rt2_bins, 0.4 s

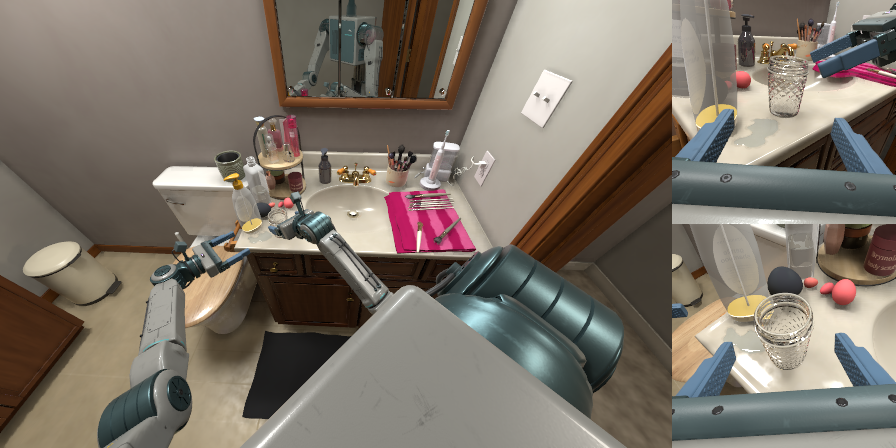R 652 -313 102, 86 0 -51, 0 -100 0, 96. L 705 -157 65, 3 -100 -5, -100 -3 0, 94. Camera 115 -56 657, 52 -48 -70, -67 -74 0

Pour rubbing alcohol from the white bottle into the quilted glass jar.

0 153 127 108 127 127 128 44 128 128 128 128 128 128 37
